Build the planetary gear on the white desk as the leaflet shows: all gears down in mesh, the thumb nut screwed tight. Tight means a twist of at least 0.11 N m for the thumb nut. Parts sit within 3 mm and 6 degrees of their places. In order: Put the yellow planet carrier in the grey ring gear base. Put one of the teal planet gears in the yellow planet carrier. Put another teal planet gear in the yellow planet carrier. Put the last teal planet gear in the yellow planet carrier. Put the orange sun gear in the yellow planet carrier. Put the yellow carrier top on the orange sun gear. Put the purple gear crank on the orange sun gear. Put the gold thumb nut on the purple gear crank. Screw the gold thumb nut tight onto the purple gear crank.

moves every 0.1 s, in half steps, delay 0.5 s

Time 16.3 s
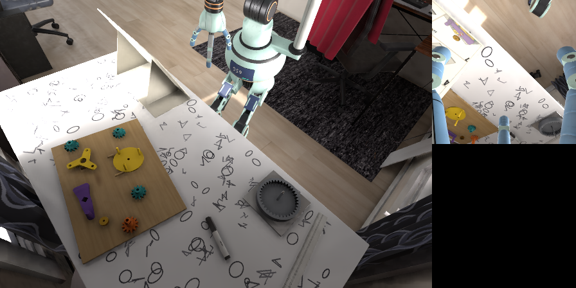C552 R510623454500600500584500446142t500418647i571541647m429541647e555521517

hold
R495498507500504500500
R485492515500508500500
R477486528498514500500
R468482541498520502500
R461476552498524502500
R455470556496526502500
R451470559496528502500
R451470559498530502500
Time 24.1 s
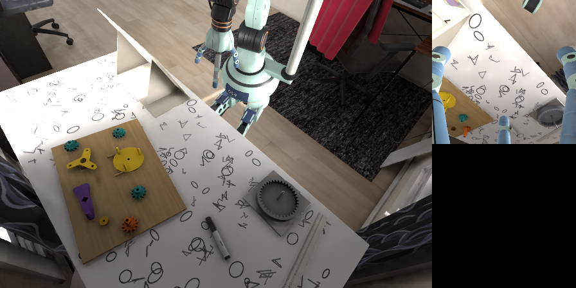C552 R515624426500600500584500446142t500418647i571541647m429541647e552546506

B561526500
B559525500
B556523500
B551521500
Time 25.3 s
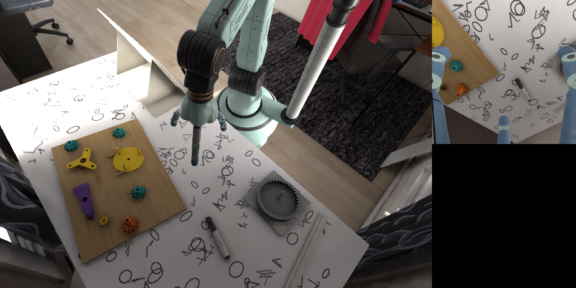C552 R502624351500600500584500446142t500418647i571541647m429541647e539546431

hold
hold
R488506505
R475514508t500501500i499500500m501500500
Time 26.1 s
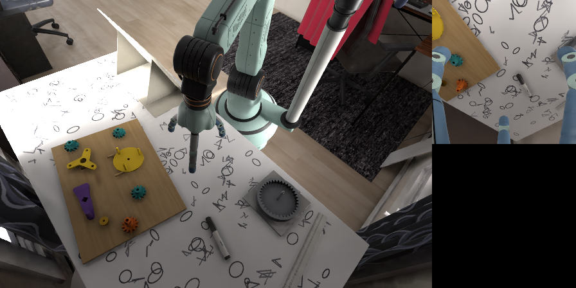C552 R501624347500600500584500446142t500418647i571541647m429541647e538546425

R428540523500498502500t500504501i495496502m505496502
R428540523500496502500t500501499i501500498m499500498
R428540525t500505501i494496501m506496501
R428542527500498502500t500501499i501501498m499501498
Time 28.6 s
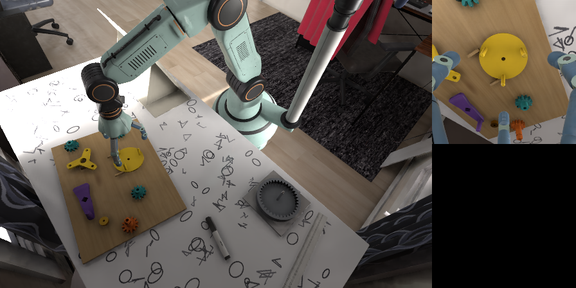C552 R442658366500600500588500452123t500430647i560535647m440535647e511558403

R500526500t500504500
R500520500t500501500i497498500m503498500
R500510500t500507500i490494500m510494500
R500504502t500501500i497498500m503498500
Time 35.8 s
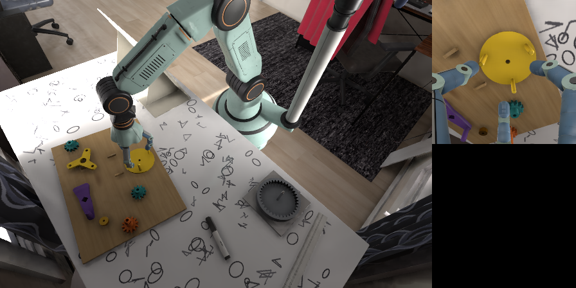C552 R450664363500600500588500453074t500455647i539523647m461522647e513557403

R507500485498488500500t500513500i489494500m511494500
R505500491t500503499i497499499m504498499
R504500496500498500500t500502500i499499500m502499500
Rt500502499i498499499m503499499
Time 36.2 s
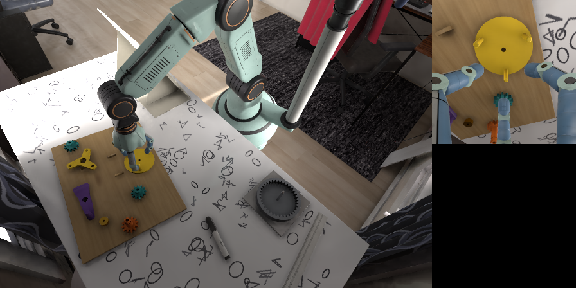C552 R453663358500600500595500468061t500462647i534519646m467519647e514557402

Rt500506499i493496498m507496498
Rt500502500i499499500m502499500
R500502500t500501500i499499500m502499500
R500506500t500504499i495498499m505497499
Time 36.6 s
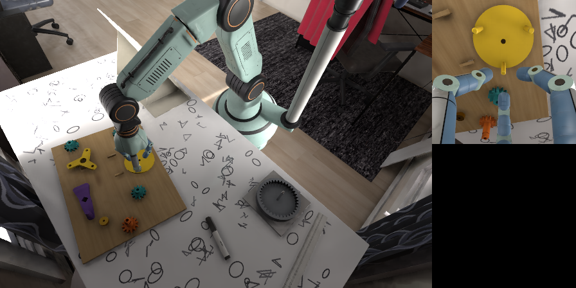C552 R455663356500600500597500475038t500474646i524514646m477513647e515557401

R500512502t500499501i499500501m499500501
R500516502t500498501m498501501
R498520502
R498522500
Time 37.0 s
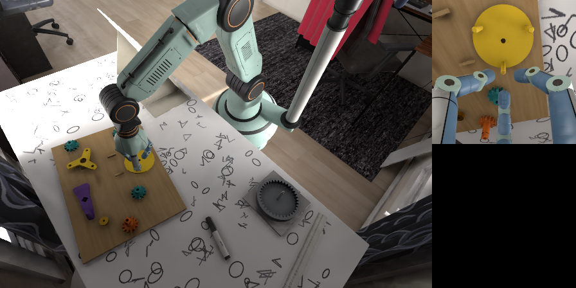C552 R455663355500600500597500475030t500477646i521512646m481511646e515557401

R500524500
R502522500i501500500
R502518502
R500514500
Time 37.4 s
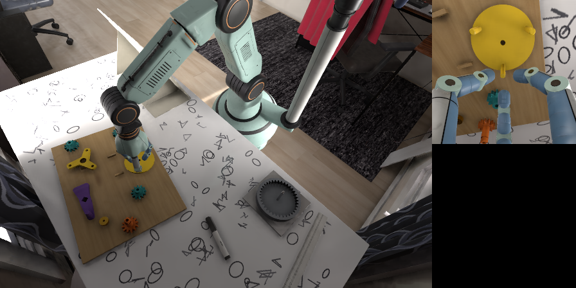C552 R455666356500600500597500475030t500477647i520512646m481511646e514558401

R500510500
R500504500
hold
hold
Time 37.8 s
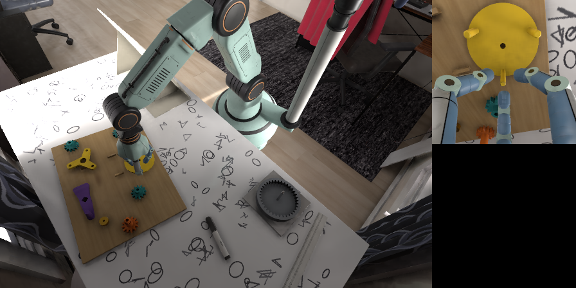C552 R455671356500600500597500475031t500476647i520512647m480512647e512559399

Rt500505500i496498500m504497500
hold
Rt500505500i496498500m505497500
Rt500505500i495497500m505498500
Rt500505500m505498500
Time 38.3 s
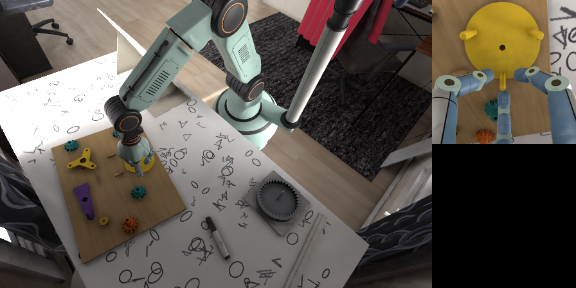C552 R455673356500600500597500475032t500476647i521512647m480512647e512560398

Rt500505500i495497500m505497500
Rt500505500i495497500m505497500
Rt500505500i495497500m505497500
Rt500505500i495497500m505497500
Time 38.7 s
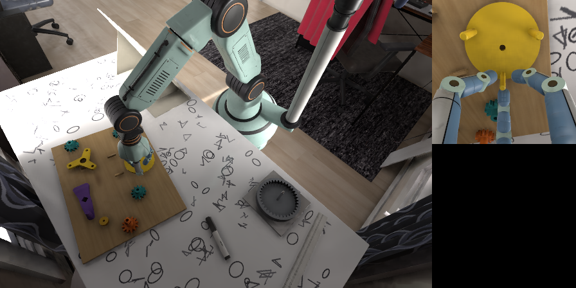C552 R455673356500600500597500475022t500481647i517510647m484509647e512560398

Rt500501500i495497500
Ri495497499m501499499
Rt500506498i495497497m507496496
Rt500513494i488493492m514492491
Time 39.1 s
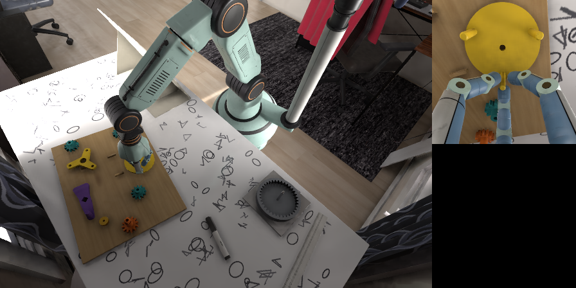C552 R455673356500600500597500475010t500487647i512507647m489506647e512560398

Rt500514492i486492490m517490489
Rt500513493
hold
Rt500512494
Rm515489490
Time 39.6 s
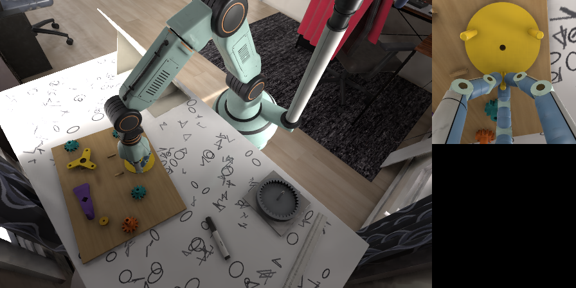C552 R455673356500600500597500475004t500489647i508504647m491505647e512560399

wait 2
R500496500
R500492500
R498490498
R498488498
R498484498
R500482500
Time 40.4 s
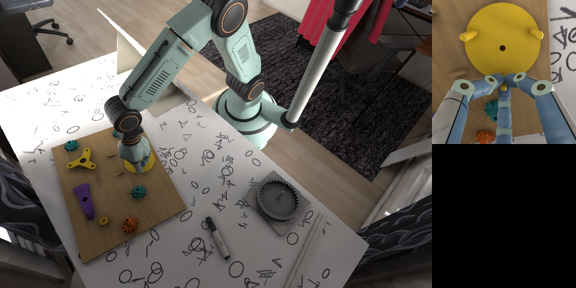C552 R455673356500600500597500475002t500490647i507504646m492505647e512560398

R502486500
R500488500
R500490500
R500492500
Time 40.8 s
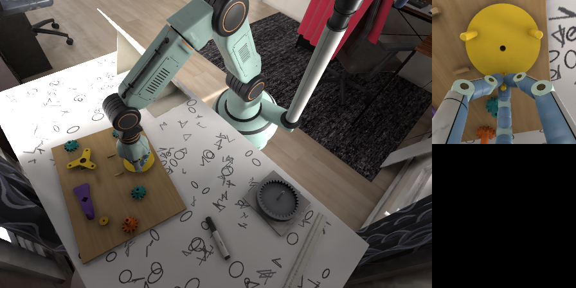C552 R454670356500600500597500475002t500490647i507504646m492505647e512559399

hold
hold
Ri487493492m515488490
hold
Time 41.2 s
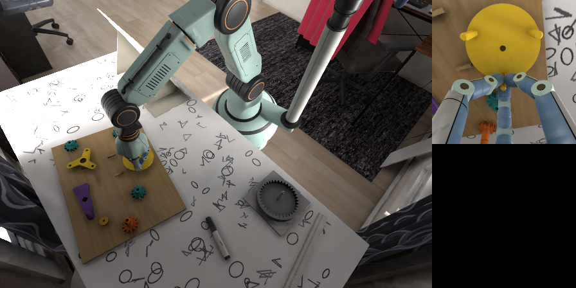C552 R454667356500600500597500475002t500490647i507504646m492505647e513558400

R502498500
R508486499
R516474497
R522460494
R527452491
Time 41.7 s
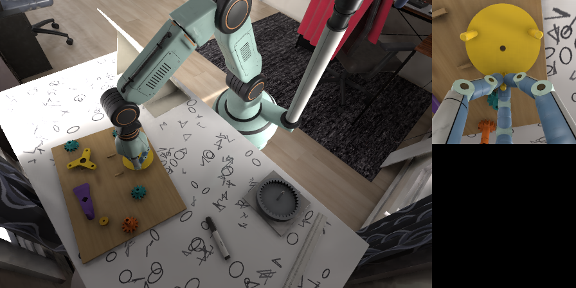C552 R454666356500600500597500475002t500490647i507504646m492505647e514558400

R539452490
R551460485
R561474482
R568488480
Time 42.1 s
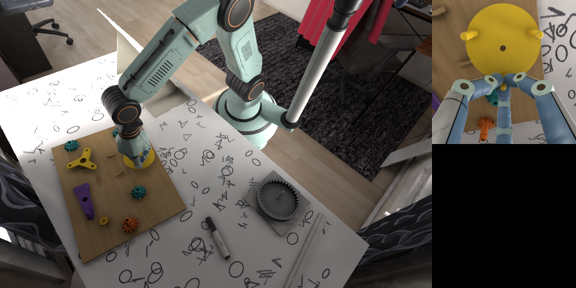C552 R456663355500600500597500475002t500490647i507504646m492505647e516557401

R572496479500502498500
R576498479t499513493m514488490
R579500481t499514492i486492490m516487488
R579500481t499516491i484491489m518486487
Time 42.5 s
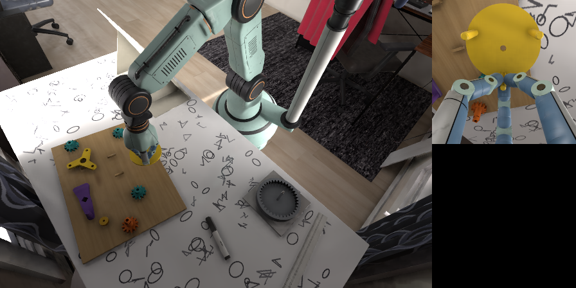C552 R464654353500600500597500475002t500490647i507504646m492505647e523553406

R576498479t499517490i482490487m520485485
R576496479t499517490
R576496479500502498500t499517490
R576498477t499517490
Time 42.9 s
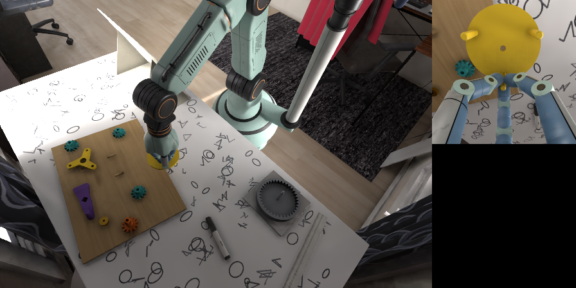C552 R480652349500600500597500474002t500490647i507504646m492505647e529550410

R576498477
R576498479
R576498479
R576498479502502500500
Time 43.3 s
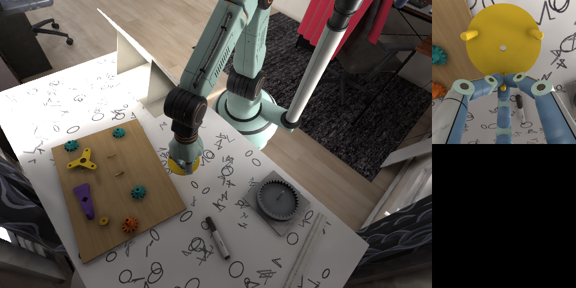C552 R497652344500600500597500474002t500490647i507504646m492505647e532549413

R576498479
R576498479t499515491i486491490m517487487
R576498479t499516491i484490489m519486486
R578496477t499517490i483490488m520485485
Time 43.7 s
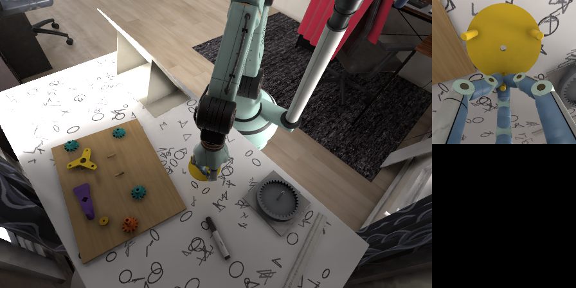C552 R514651340500600500596500473002t500491647i507504646m492505647e533549415

R578496477t499517490
R576498477500502498500t499517490
R576498477
R576500479
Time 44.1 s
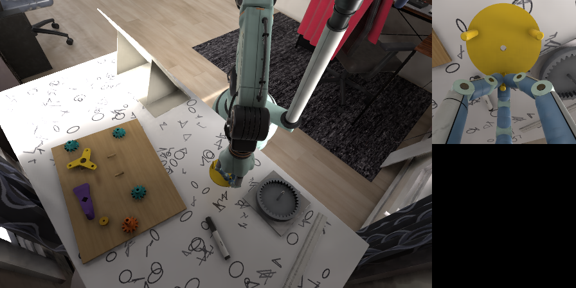C552 R531651335499600501596501472002t500491647i507504646m492505647e533549412

R576500479
R574502479
R569506482
R561508484t499517490
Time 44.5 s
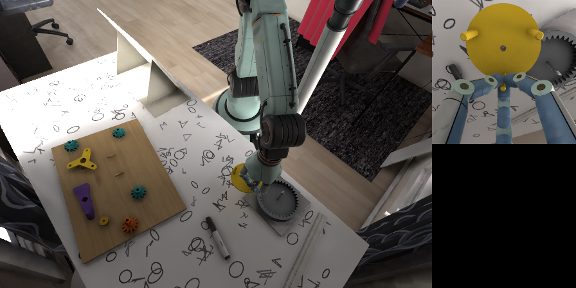C552 R548650330499600501596501471002t500490647i507504646m492505647e535550407

R545510490500502498500t499517490
R529514493t499513493i490494493m514488490
R516510497t499513493
Rt499513493
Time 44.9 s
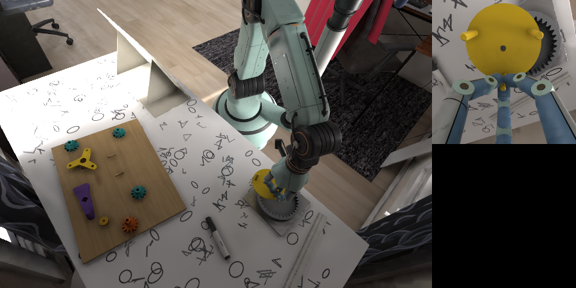C552 R564650326499600501596501471002t500490647i507504646m492505647e538552400

Rt499513492
Rt499513492m515488489
Rt499513493
R500502498
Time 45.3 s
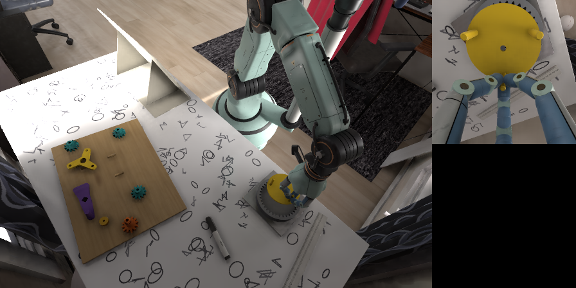C552 R575653323500600501595501470002t500490647i507504646m492505647e542554395

R500506498
R500508498
R500508498t499514493m514488490
R500510500
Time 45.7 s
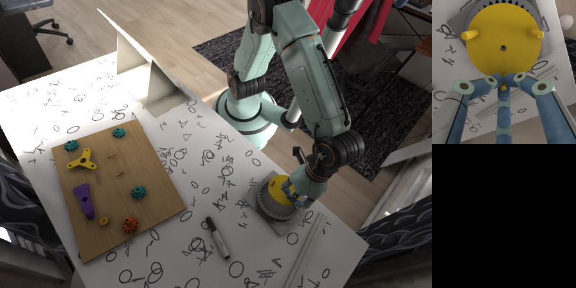C552 R575653323500600501595500470003t500490646i508504646m492505647e542554395

R500512500
R500510500t499514493
R500510500t499514493
R500512500t499514493i489494494
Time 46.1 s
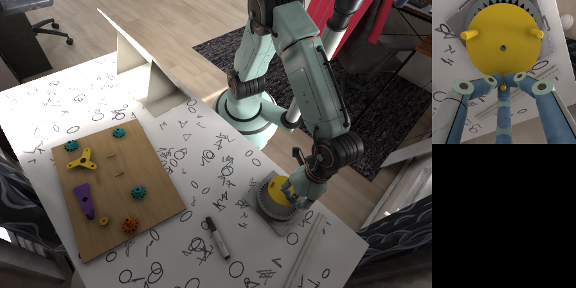C552 R575654323500600501595500470003t500490647i508504646m492504647e542555394

R500512500t499514492
hold
hold
Rt499513492i489493493
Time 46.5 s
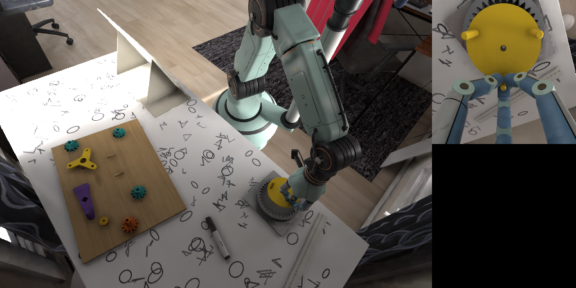C552 R575656323500600501595500470003t500490647i508504646m492505647e543555393

Rt499513493m515488490
R500500498t499513493
R498504498t499513493
R498508500t499514492
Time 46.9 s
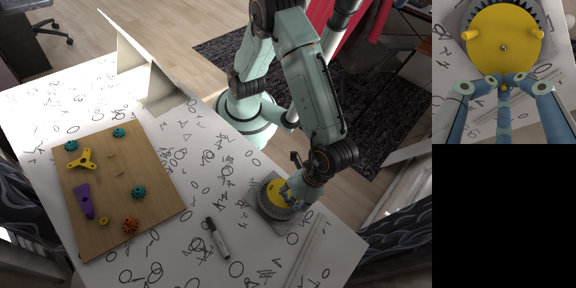C552 R575659323500600501595500470003t500491647i508504646m492505647e543556392

R500510500t499514492
R502510498t499514492
R500510500t499513492
R498512500t499513492
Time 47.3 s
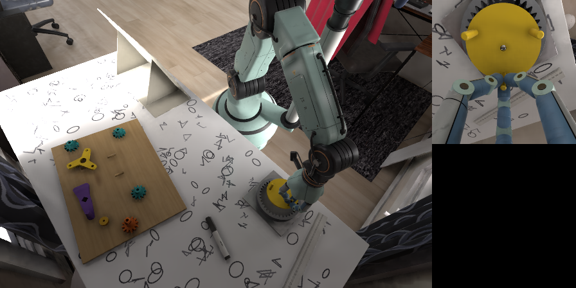C552 R575659322500600501595500470003t500490647i508504646m492505647e543556392

R500512500t499513493
R500512502t499513493
R500510502t499513493
R500510500t499514493
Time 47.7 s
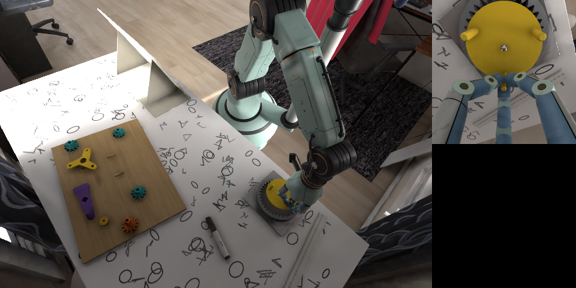C552 R575661322500600501595500470003t500491646i508504646m492505647e543556391

R500510500t499514493
R500510500t499514493
R500510500t499514492
R502510500t499514492m515488489
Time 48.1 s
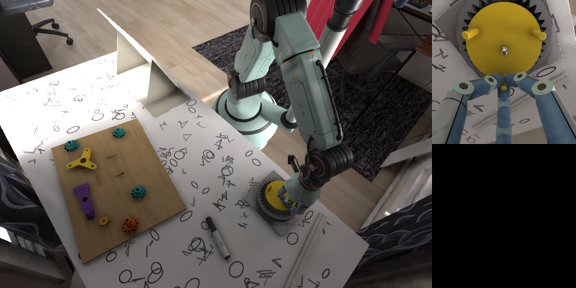C552 R575663323500600501595500470003t500490646i508504646m492505647e544557390

R502510500t499514492
R500510500t499513492
R500510500t499513492
R500510500t499513492
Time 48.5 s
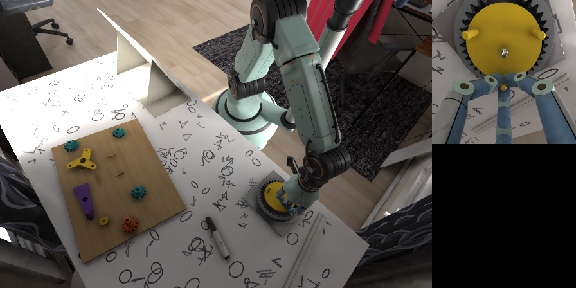C552 R575666323500600501595500470003t500490647i508504646m492505647e544557389

R500512500t499513493
R500512500t499514493
R500508500t499514493
R500506500t499514493
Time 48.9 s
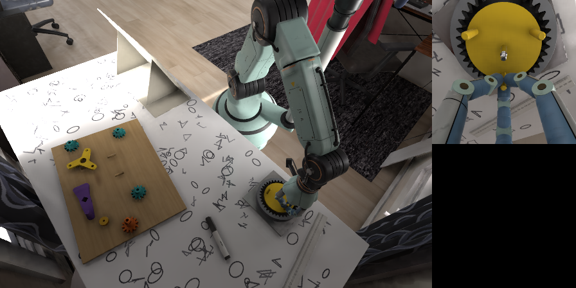C552 R575668323500600501595500470003t500490646i508504646m492505647e544558388

R500504500t499514493
R500504500t499514492
R500506500t499514492
R498506500t499514492
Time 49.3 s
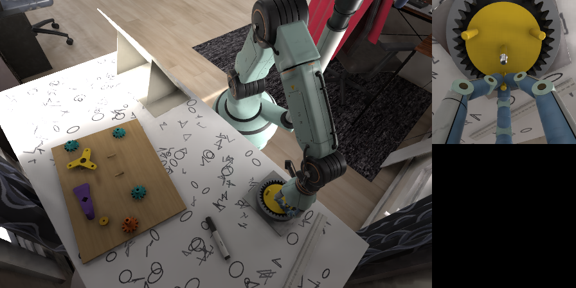C552 R576670323500600501596500470003t500490646i508504646m492504647e545558387

R500504500t499513492
R500504500t499513492
Rt499513493
R500500500t499515492i487493492m516488488
